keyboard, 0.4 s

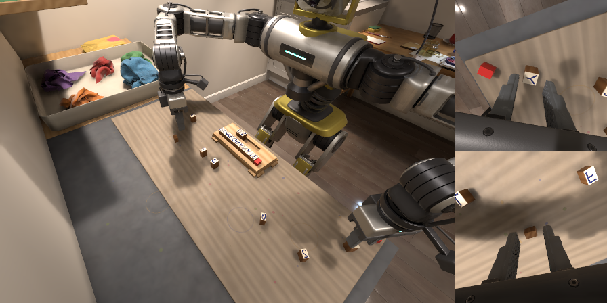R -146 424 522, 0 100 0, 34 0 -94, 31. L 293 444 162, 0 100 0, -99 0 -13, 32. Base. Camera 513, 1 73 68, 100 -2 0

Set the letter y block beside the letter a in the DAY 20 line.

R> a17 f22 w1 q6
